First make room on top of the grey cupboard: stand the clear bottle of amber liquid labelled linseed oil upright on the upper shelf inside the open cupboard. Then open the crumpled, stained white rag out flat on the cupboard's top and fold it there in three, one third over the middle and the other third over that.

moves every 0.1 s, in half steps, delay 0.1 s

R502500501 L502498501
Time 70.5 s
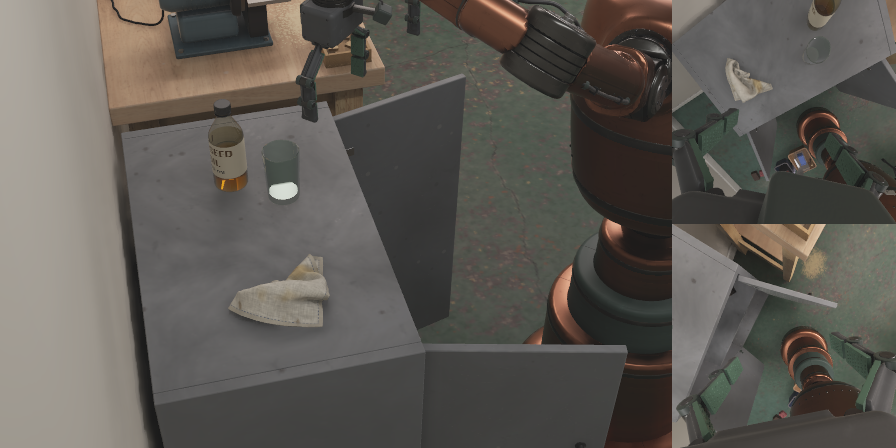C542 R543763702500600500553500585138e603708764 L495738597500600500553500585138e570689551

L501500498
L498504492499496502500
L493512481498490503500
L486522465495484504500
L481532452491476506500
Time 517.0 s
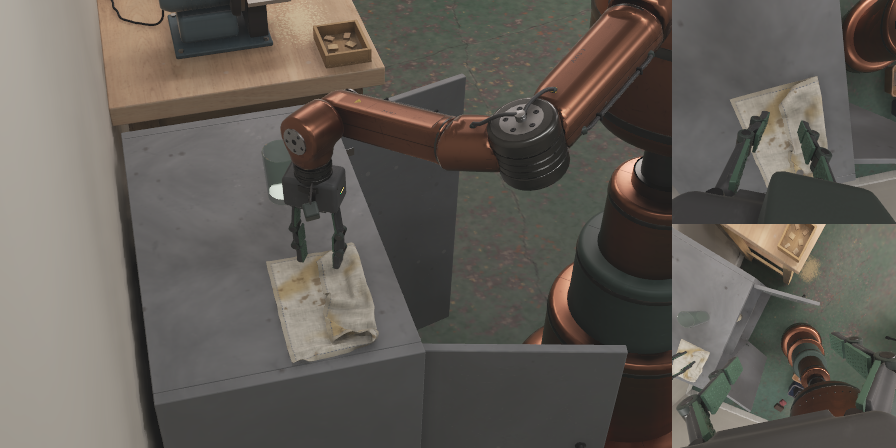C542 R543713702500600500553500585138e606666759 L488805574502600500593499463047e565717536

L510496485499536502500
L510496488500536500488
L510496488500536500500
L509496489500534500488
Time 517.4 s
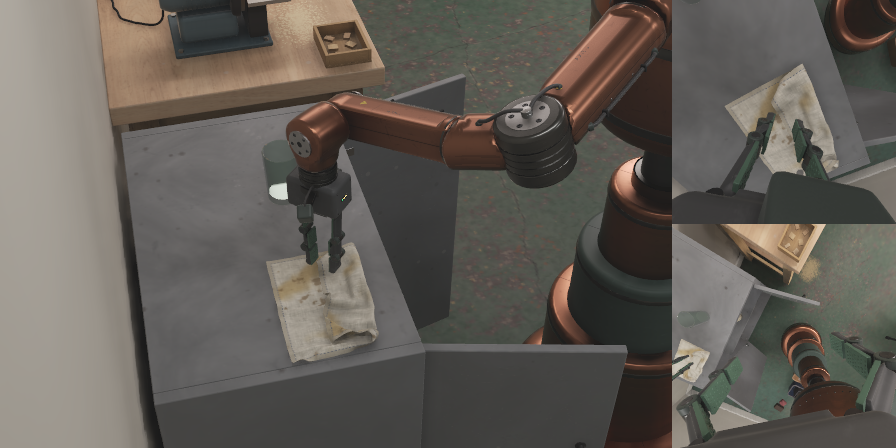C542 R543713702500600500553500585138e606666759 L489804572501600500584499445026e567715534

L510500488500534500500
L510502488500536500493
L510504488500536500500
L510506488500536500500
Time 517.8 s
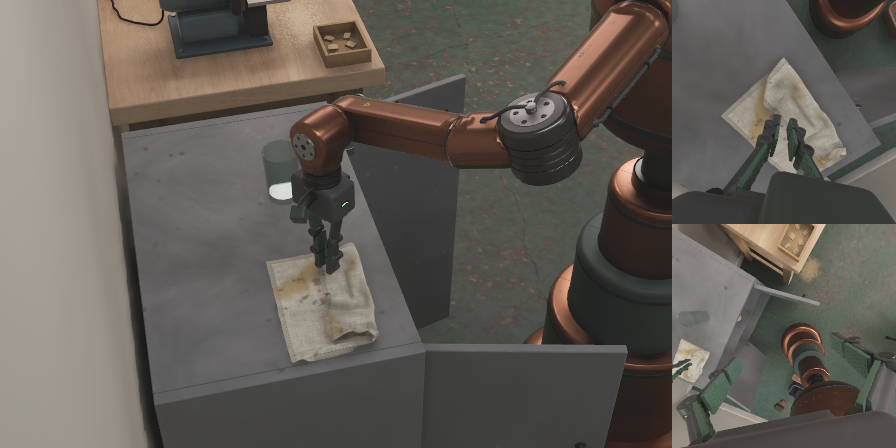C542 R543713702500600500553500585138e606666759 L491804569501600500570499429012e568712533

L510508488500534500500
L511510490500534500500
L510510492500536500500
L507514493501536498500
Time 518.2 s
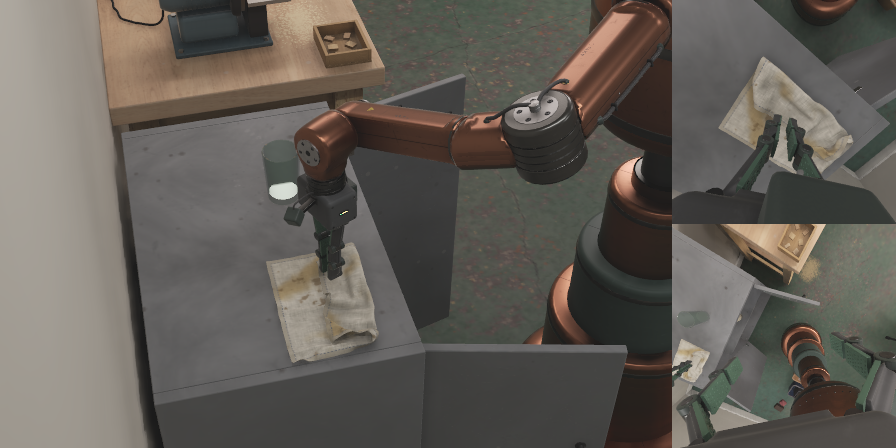C542 R543713702500600500553500585138e606666759 L492806567501600499553499415012e569711532

L504520493500532500500
L503526495500526500500
L504530498500518500500
L503526499500512500500
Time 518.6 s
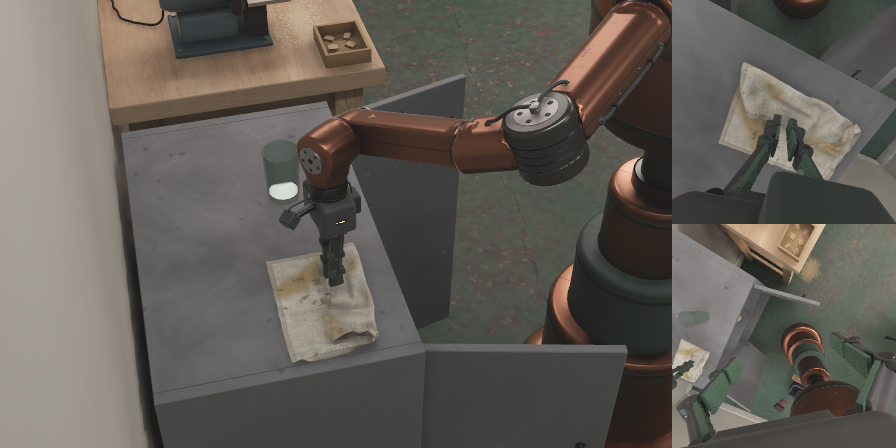C542 R543713702500600500553500585138e606666759 L493810566501600499536499407012e569713532

L503518499
hold
hold
hold
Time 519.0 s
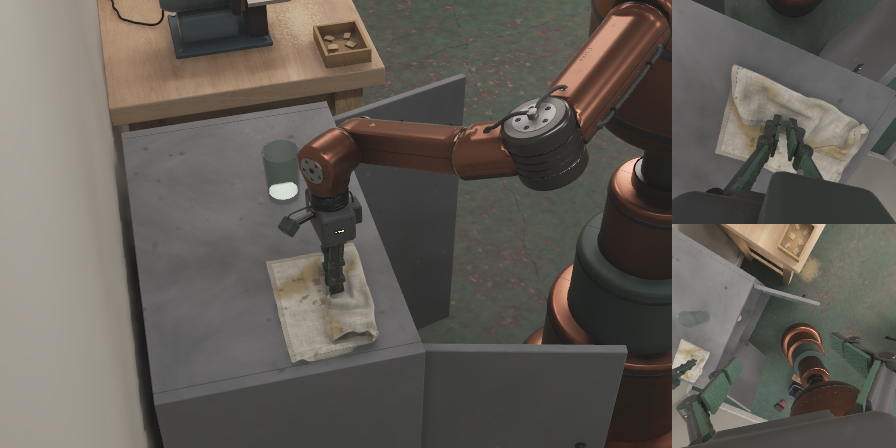C542 R543713702500600500553500585138e606666759 L493813566501600499532499405012e569715533

hold
L500502500
L500504500
L502506501
L502506501
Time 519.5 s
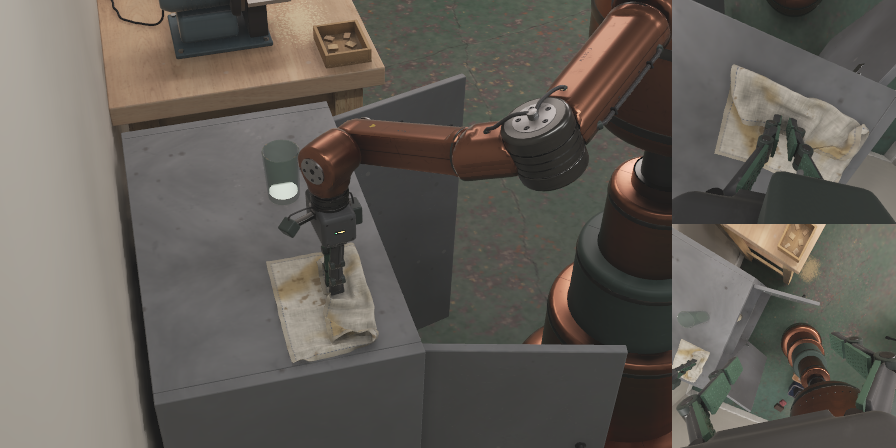C542 R543713702500600500553500585138e606666759 L493814566501600499533499405012e569715533

L502506501
L502506501
hold
hold
